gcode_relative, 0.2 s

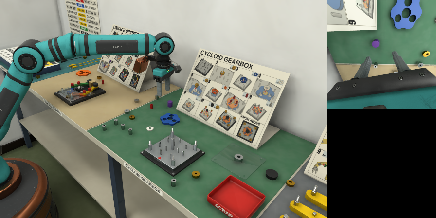R 557 -745 932, 0 1 -100, -100 9 0, 60. Base. Camera -473 -1258 1498, 77 39 -50, 44 -90 0

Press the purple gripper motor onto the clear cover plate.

G91 G1 X4.6 Y-14.4 Z-7.6 A0.0 B-0.1 C0.5 S59.9
